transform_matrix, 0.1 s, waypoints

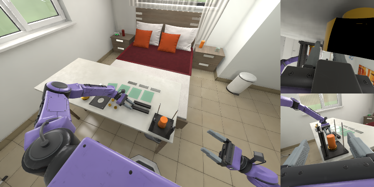R 356 -227 189, 28 96 4, 96 -28 0, 94. L 475 260 20, 2 -84 -54, 100 3 0, 35. Base. Camera 120 30 694, 58 25 -77, 39 -92 0
right matrix: -0.011 0.961 0.276 0.356 -0.035 -0.277 0.960 -0.227 0.999 0.001 0.037 0.189; gripper: 0.094
left matrix: -0.016 1.000 0.024 0.475 0.541 0.029 -0.841 0.260 -0.841 0.000 -0.541 0.020; gripper: 0.035
base: 0.000 0.000 0.000

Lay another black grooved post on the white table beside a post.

right matrix: -0.013 0.961 0.277 0.356 -0.029 -0.278 0.960 -0.227 0.999 0.004 0.032 0.189
left matrix: -0.003 1.000 0.024 0.476 0.544 0.022 -0.839 0.260 -0.839 0.011 -0.544 0.037
